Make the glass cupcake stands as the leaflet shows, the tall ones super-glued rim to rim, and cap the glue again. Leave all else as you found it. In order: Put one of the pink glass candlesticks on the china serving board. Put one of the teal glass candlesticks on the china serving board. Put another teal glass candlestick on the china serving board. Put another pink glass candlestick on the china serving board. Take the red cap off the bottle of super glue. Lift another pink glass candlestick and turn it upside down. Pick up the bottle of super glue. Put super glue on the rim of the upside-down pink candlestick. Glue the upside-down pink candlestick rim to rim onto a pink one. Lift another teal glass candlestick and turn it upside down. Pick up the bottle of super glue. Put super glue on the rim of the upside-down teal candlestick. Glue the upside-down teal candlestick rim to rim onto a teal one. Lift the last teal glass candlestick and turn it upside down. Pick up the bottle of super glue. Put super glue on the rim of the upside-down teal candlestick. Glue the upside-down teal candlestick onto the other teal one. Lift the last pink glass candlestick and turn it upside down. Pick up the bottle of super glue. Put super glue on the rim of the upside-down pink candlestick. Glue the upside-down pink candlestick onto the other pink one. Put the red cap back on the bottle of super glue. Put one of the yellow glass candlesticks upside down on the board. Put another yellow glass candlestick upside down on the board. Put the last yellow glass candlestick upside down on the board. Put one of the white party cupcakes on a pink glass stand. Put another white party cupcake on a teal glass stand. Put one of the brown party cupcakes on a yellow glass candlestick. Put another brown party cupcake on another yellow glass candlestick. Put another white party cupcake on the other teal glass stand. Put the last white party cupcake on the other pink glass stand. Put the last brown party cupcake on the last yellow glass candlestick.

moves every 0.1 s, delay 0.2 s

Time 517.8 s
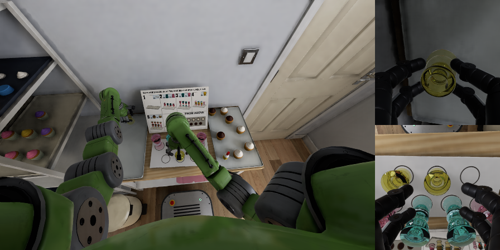C557 R489658311497600501401498490062t518461646i518539646m482539646r482461646e540619257 L392684385498599515508515402027t519522647i518479647m482477647r482524647e422604304

Lt500499500i500506500m500501500
Li500506499
Li500506499
Li500506499m500500499
Li500506499
Li500506499
Li500506499
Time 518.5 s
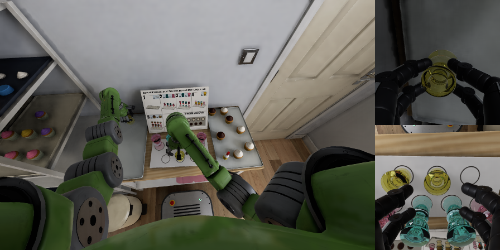C557 R489658311497600501401498490062t518461646i518539646m482539646r482461646e540619257 L392684385498599515508515402018t519520647i518486647m482479647r482525647e422604304

Li500507499
hold
Li500507499
Lt500497499i500504499m500501500r500497499
Lt500492497i500511495m500509497r500489497
Lt500486495i500518491m500516494r500481494
Lt500485494i500522488m500520492r500477492
Lt500489496i500518491m500514495r500480493
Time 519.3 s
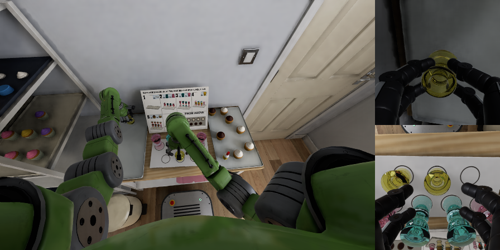C557 R489658311497600501401498490062t518461646i518539646m482539646r482461646e540619257 L392684385498599515508515402012t519518647i518490647m482481646r482525647e422604304

Lt499493498i500515493m500510497r500483495
R501500499 Lt499495498r500484495
Lr500483495
R501499499t500498500i500502500m500502500r500498500 Lr500482494
R502498501499501501500 L501498499
R502497503497502503500 L501497499
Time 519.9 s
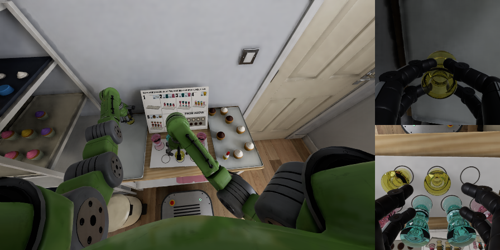C557 R489658311497600501401498490062t518461646i518539646m482539646r482461646e540619257 L392684385498599515508515401007t519515645i518491646m482483645r482525647e422604304

R504494505495505505500 L501494499
R505492508492507506500 L501492498
R507490510490509508500 L501489497
R509489512489510509500 L501488497
R510487513488511510500e500492516 L501484496t499494498i500516493m500511496r500481494
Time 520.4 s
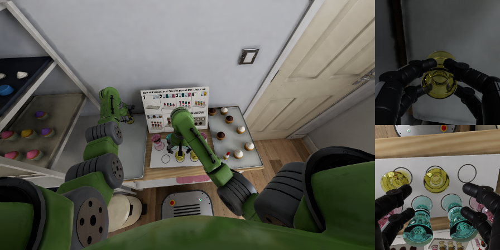C557 R490656314490599492401490498065t518459646i518541646m482540646r482459646e540615260 L393682384498599515508515402007t519515645i518491646m482483645r482524647e423605303

R509487513488511510500 L502482494t499493498i500518492m500513495r500479493
R509487514488510510500e501492518 L501479493t499491497i500519490m500515494r500477492e501500498
R508489513488510510500 L502478492i500520489m500516493r500478492
R508488513489511510500 L503476491500500499500t499491496m500516494
R508488513488511510500 L506477489500500497500i500519490
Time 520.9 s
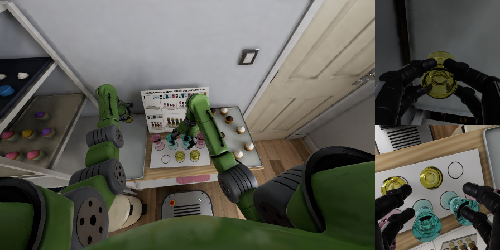C557 R494650320469592474406474521065t518459646i518541646m482540646r482459646e540610268 L393674382497599516508516402007t519514646i518492647m482484645r482524647e424607299

R509488512488511510500e505493517 L511477487500500494500e500499497
R509489512489511510500 L517479486500501491500
R509491512488511510500 L522480485500501488500
R508492512488511510500e507498516 L526482484499501486500e499498496
R507494512488511510500 L528483483499502484500
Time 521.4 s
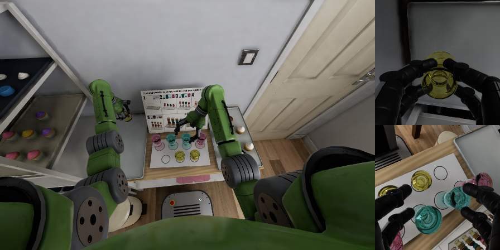C557 R497644327447577464418466546065t518459646i518541646m482540646r482459646e543606276 L399664376507598517509516402007t519514646i518492646m482484645r482524647e425608294

R507497512488511510500 L530483482500502483500
R507498512489511510500 L529483482500501483500
R507499511489511509500 L528485482499501484500
R507498511488511509500 L529485483499502483500
R506498512488511510500 L530485483499502483500
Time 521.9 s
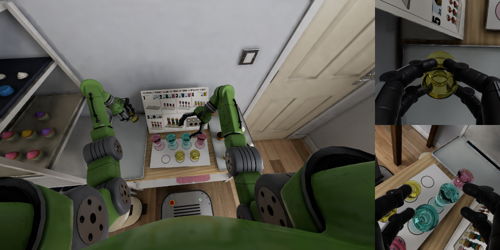C557 R499641334428557461436466568066t518459646i518541646m482540646r482459646e547606282 L414654368534593517511514402006t519514646i518492646m482484645r482524647e426607287

R506499512488511510500 L529485483500501483500
R507500512489511510500 L529485483500501483500
R507500511489511510500 L530485484499502483500
R506499511488511510500 L530486486499502484500
R506499511488511510500e506512504 L529490489500502484500
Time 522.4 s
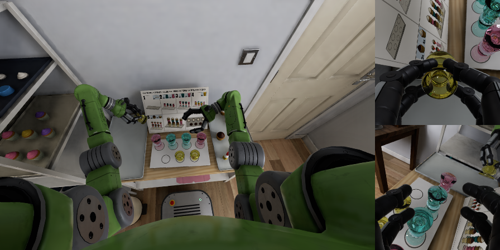C557 R502640341412535466456473586066t518459646i518541646m482540646r482459646e551608287 L430646360559579516512511401006t519514645i518492646m482484645r482524647e428605280

R506499512488511510500e506517501 L529493492500501484500e504498494
R506499512488511510500 L529496494500501485500
R505498511489511510500 L528496496500501485500
R505499509490510509500 L528498496500502485500
R504499507491509507500 L528497497500502486500
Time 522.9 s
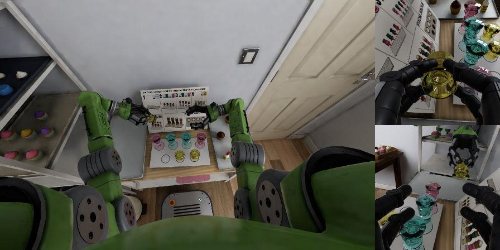C557 R507637349403512480479488597066t518459646i518541646m482540646r482459646e557613288 L449641356578561514512508401006t519514645i518492646m482484645r482524647e433605277

R502498506494506505500 L528498497500501486500
R501498503496504503500 L527498497500501486500
R501498501498502502500 L527497496500501486500t499493497i501518491m501515493r501477491
L528496496500501486500
L528497496500501486500
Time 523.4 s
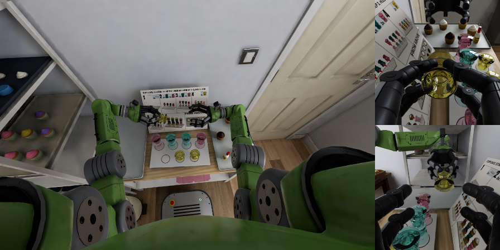C557 R505637353400500490490499600066t518459646i518541646m482540646r482459646e555614287 L461639354591539512511505401006t519514645i518492646m482484645r482524646e434608275

L527497497500501486500
L526498497501501487500
L526498497501501487500
L524498497500501488500
L520498497500501489500
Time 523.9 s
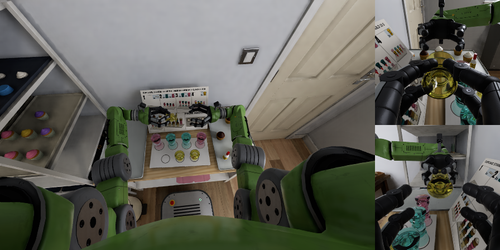C557 R505637353400499490490499600066t518459646i518541646m482540646r482459646e555614287 L475637353598516511510502401006t519514645i518493646m482484645r482524646e438612274

L514498497500500492500
L509499498500500495500
L504499498
hold
hold
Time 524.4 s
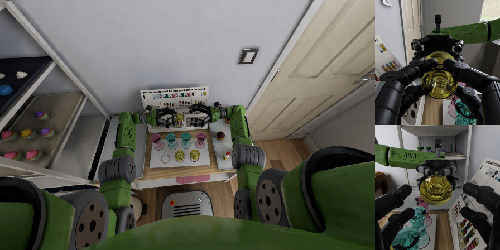C557 R505636353400499490490499600066t518459646i518541646m482540646r482459646e555614287 L484636353600501510510501400006t519514645i518493646m482484645r482524646e440614274

hold
hold
hold
R499499499 L499499499
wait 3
R498499498500501500500
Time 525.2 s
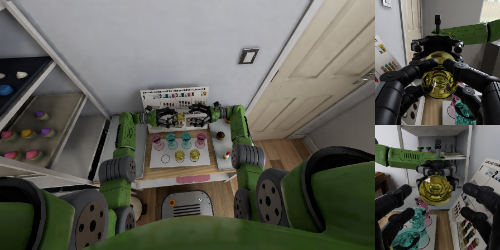C557 R505636353400499490490499600066t518459646i518541646m482540646r482459646e555614287 L483637353600501510510501400006t519514645i518493646m482484645r482524646e439614274

R496500497
R492501495500502501500
R490502495500503502500 Lt499493498i501517491m501516493r501477491
R488502495500504503500
R486501495500504503500
R485501496
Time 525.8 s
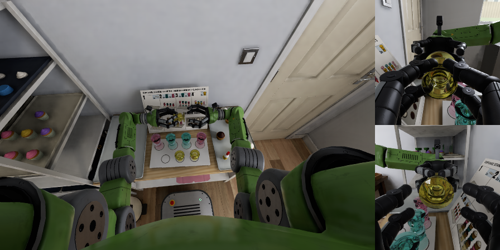C557 R501637352400498494494499600066t518459646i518541646m482540646r482459646e553616282 L483637353600501510510501400005t519514646i518493646m482484645r482524646e439614274

R486501497500502501500
R487499498
R490499498
R493499498
R495499499
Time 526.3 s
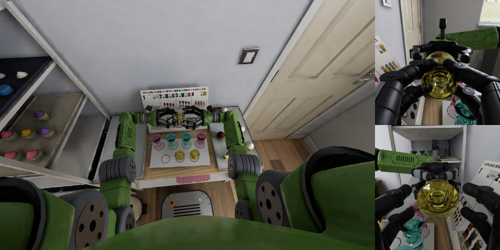C557 R494637351400495498498499600066t518459646i518541646m482540646r482459646e550618279 L483637353600501510510501400005t519514646i518492646m482484645r482524646e440614274

hold
hold
hold
Rt500505500i500495500m500495500r500505500
hold
Rt500505500i500495500r500505500
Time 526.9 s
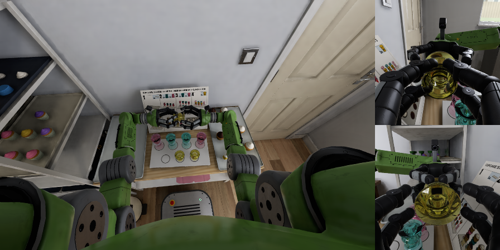C557 R492637351400495498498499600064t518460646i518540646m482540646r482459646e550618279 L483637353600501510510501400005t519514646i518492646m482484645r482524646e440614274

Rt500505500i500495500m500495500r500505500
Rt500505500i500495500m500495500r500505500
Rt500505500i500495500r500505500 Li501517492m501516493r501477491
Rt500505500i500495500m500495500r500505500
Rt500505500i500495500m500496500r500505500
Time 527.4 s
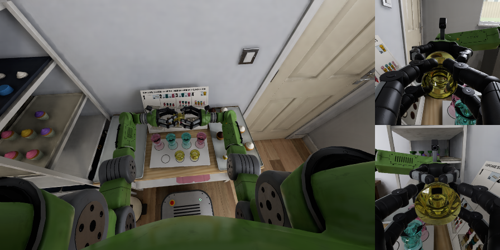C557 R492637351400495498498499600048t518468647i518533646m482533646r482467647e550618279 L483637353600501510510501400005t519514646i518492646m482484645r482524646e440614274

Rt500505500i500495500m500496500r500505500
Rt500505500i500495500m500496500r500505500
Rt500505500i500495500m500496500r500505500
Rt501500500i500495500m500496500r500505500
Rt500499500i500500501m500496500r500505500
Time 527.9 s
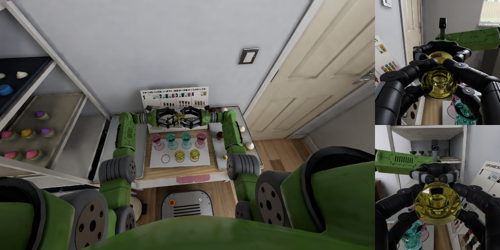C557 R492637351400495498498499600035t518475647i518526647m482527646r482474647e550618279 L483637353600501510510501400005t519514646i518492646m482484645r482524646e440614274

Ri500501500m500496500r500505500
Rm500499501r500500499
Rt500506498i500491497m500494498r500508497
Rt500511497i500484496m500487496r500514496
Rt500511497i500484495m500486495r500514496
Ri500487496r500514496
hold
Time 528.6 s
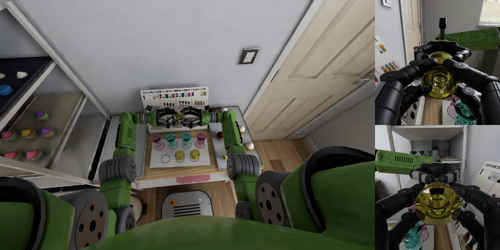C557 R492637351400495498498499600030t518476646i518523646m482523646r482478646e550618279 L483637353600501510510501400005t519513646i518492646m482483645r482523646e440614274

hold
Rm500489497
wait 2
Lt500497499i501509496m501509497r501488496
Lt500500499i500501500m500501500r500499500
Lt500501500i500499500m500499500r500501500
Lt500502500i500498500m500498500r500502500
Lt500503500i500498500m500498500r500502500
Lt500503500i500497500m500497500r500503500
Lt499511500i500486499m500490500r500509500
Lt499515500i500474498m500482500r500514500
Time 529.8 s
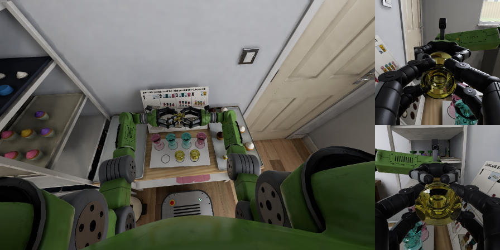C557 R492637351400495498498499600030t518477646i518522646m482522646r482478646e550618279 L483636353600501510510501400012t519517646i518489647m482480646r482526646e440614274

Lt499517500i500475499m500482500r500515500
Li500484500m500490500r500510500
Lt500506501i500494501m500498501r500503501
Li500499501r500499501
Lr500496500
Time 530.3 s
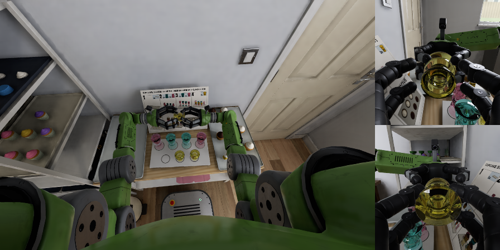C557 R492637351400495498498499600029t518477646i518522646m482522646r482478646e550618279 L483636353600501510510501400057t518536646i518463646m482463646r482542647e440614274

Lm500501500r500495500
hold
hold
R501499499 L499500499
R503499499 L498500498
R505499499 L495499498
